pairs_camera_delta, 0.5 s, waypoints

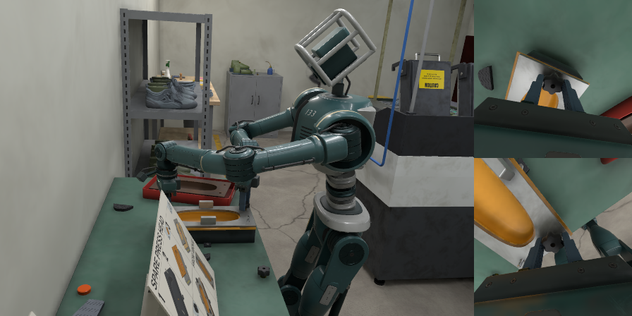R 26 166 1438, -6 95 31, 32 -28 90, 36. L -238 175 1357, -7 95 31, -33 -31 89, 36. Base. Camera 697, 6 -95 -31

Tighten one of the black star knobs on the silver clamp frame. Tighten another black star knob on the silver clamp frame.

R: position x=+2 y=+1 z=+1 rotation rx=-1.2 ry=+27.7 rz=+9.3 grip=-36 | L: position x=+1 y=+0 z=+1 rotation rx=-1.8 ry=+27.6 rz=+9.2 grip=-10 | base forward=+0 left=+0 turn_left=+0.0
